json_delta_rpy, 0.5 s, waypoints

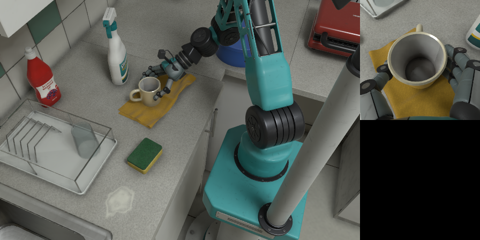R 422 -84 56, 56 62 -54, 74 -67 0, 68, tips 0 -44 122, 19 38 123, 0 38 123, -19 37 123. Camera 47 579 833, 24 -58 -78, -92 -39 0

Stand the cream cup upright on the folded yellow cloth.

{"arm": {"position": {"x": -0.1, "y": 0.0, "z": 0.0}, "grip": 0.89, "thumb": {"thumb_x": 0.0, "thumb_y": -13.4, "thumb_z": 0.1}, "index": {"index_x": 0.0, "index_y": 16.7, "index_z": 0.2}, "middle": {"middle_x": 0.0, "middle_y": 15.4, "middle_z": 0.2}, "ring": {"ring_x": 0.0, "ring_y": 16.7, "ring_z": 0.2}}}
